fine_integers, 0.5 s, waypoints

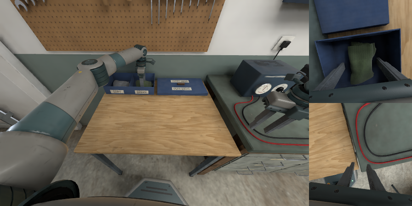R 407 -410 142, 0 0 -100, -29 -96 0, 42. L 810 176 23, 0 0 -100, -100 -9 0, 112. Base. Head 6 46. Camera 136 7 530, 68 8 -73, 11 -99 0
40723,-41010,14193,-31054,4666,-2,4208,80969,17630,2285,-23166,21173,56,11211,0,0,0,1123,8080

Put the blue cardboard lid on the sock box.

40698,-40991,14215,-31049,4664,-9,4208,79117,17525,11522,-24543,19578,-23,4598,-1,1,2,1121,8081
